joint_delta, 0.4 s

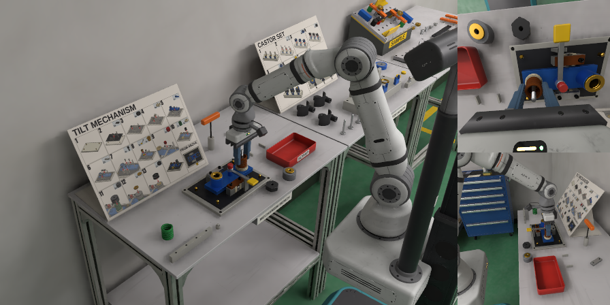R joints -15 18 108 0 53 20, 524 126 80, 0 0 -100, 8 100 0, 35. Torso joints 404. Camera -320 1263 1081, 51 -64 -57, -78 -62 0

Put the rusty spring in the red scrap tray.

R500476477500547500489
